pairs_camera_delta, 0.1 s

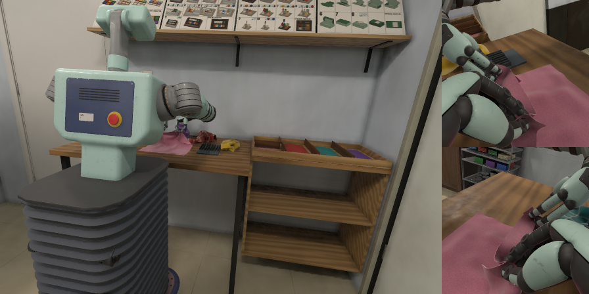R -238 -93 1274, -12 95 -29, -99 -9 13, 0, tips 13 37 103, 17 46 104, 3 47 103. L -361 -107 1289, -13 95 -30, -99 -9 13, 0, tips 13 -36 102, 18 -45 104, 3 -45 103. Base. Camera 1158, 6 -96 -27

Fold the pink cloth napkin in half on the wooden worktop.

R: position x=-1 y=+0 z=-5 rotation rx=+0.9 ry=+0.1 rz=-0.1 thumb thumb_x=+1 thumb_y=+9 thumb_z=-4 index index_x=+0 index_y=-6 index_z=-2 middle middle_x=+0 middle_y=-1 middle_z=+0 | L: position x=+0 y=+1 z=-4 rotation rx=+0.9 ry=+0.1 rz=-0.1 grip=+1 thumb thumb_x=+1 thumb_y=-9 thumb_z=-4 index index_x=-1 index_y=+7 index_z=-3 middle middle_x=+0 middle_y=+1 middle_z=-1 | base forward=+0 left=+0 turn_left=+0.0
